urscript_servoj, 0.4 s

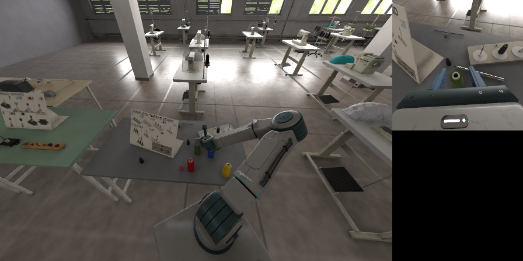R joints 80 65 60 134 19 -44 108, 536 -192 187, 77 -13 -63, -16 -99 0, 54. Torso joints 612. Base. Head -27 44. Camera -4 113 867, 64 -33 -70, -46 -89 0
servoj([1.3917, 1.1275, 1.0415, 2.3430, 0.3246, -0.7628, 1.8903])
rq_move(130)
set_torso([0.612])
set_base([0.000, 0.000, 0.0000])
set_head([-0.4732, 0.7700])

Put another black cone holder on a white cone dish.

servoj([1.2303, 1.1530, 1.0732, 2.4526, 0.3364, -0.9065, 1.9025])
rq_move(120)
set_base([0.000, 0.000, 0.0002])
set_head([-0.4718, 0.7703])
